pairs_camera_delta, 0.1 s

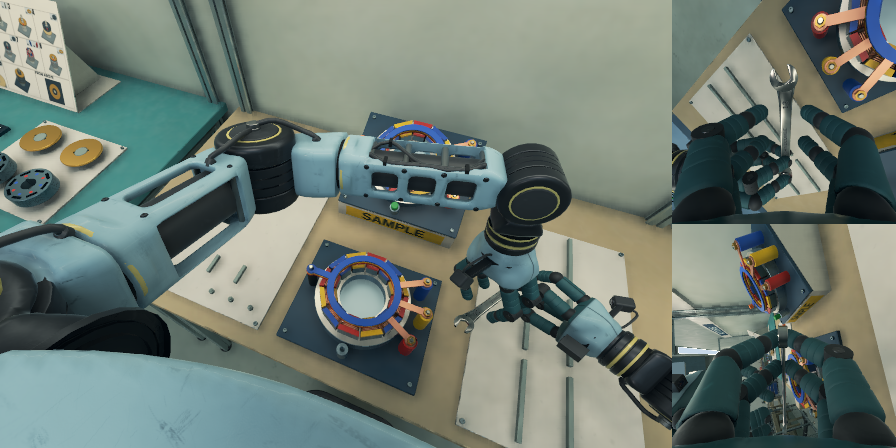R 314 101 531, -54 -52 66, 15 71 68, 0, tips 19 -6 129, 19 4 130, -19 6 131, -19 -8 130. L 238 115 489, 14 72 68, -50 -54 68, 31, tips 19 24 131, 19 -23 131, -19 -24 131, -19 23 131. Base. Camera 1531, 0 -55 -83

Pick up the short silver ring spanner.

R: position x=+0 y=+0 z=+0 rotation rx=+0.0 ry=-0.2 rz=-0.1 thumb thumb_x=+0 thumb_y=+11 thumb_z=-5 index index_x=+0 index_y=-19 index_z=-11 middle middle_x=+0 middle_y=-26 middle_z=-17 ring ring_x=+0 ring_y=+26 ring_z=-16 | L: position x=+1 y=+8 z=+8 rotation rx=+0.5 ry=+0.0 rz=+0.3 grip=-1 thumb thumb_x=+0 thumb_y=-1 thumb_z=+0 index index_x=+0 index_y=+0 index_z=+0 middle middle_x=+0 middle_y=+0 middle_z=+0 ring ring_x=+0 ring_y=+0 ring_z=+0 | base forward=+0 left=+0 turn_left=+0.0
